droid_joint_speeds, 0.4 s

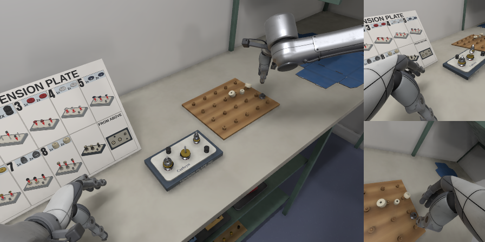R joints 51 94 -61 122 54 -84 108, 559 -535 121, 0 1 -100, 50 -87 0, 30, tips 15 28 134, 25 74 136, 7 74 135, -10 43 71. L joints 62 75 -72 117 -106 26 -134, 532 126 78, -6 -45 -89, -91 40 -15, 104, tips 9 10 133, 25 -112 135, 6 -113 135, -11 -113 131. Torso joints 681. Base. Camera 189 160 601, 56 -47 -68, -67 -74 -4

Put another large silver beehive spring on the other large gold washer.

[-0.11, -0.06, -0.03, -0.18, -0.04, 0.01, 0.18, 0.70, 0.000, 0.000, 0.000, 0.000, 0.000, 0.000, 0.000, 0.000, 0.000, 0.000, 0.000, 0.000, 0.00, 0.00, 0.00, 0.00, 0.00, 0.00, 0.00, 0.00, 0.000, 0.000, 0.000, 0.000, 0.000, 0.000, 0.000, 0.000, 0.000, 0.000, 0.000, 0.000, 0.000, 0.000, 0.000, 0.000]
